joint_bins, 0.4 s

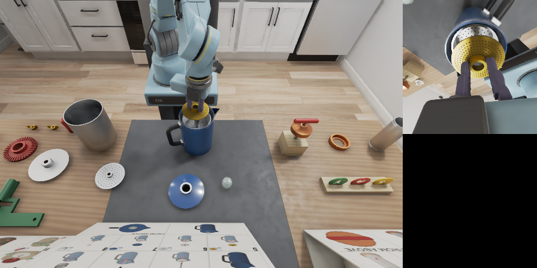R joints -29 14 -11 124 -9 49 26, 418 133 199, 0 0 -100, -39 -92 0, 25. Torso joints 530. Camera 844 136 615, -61 1 -79, 0 100 1

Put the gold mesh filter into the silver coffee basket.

129 140 131 135 139 106 132 0 128
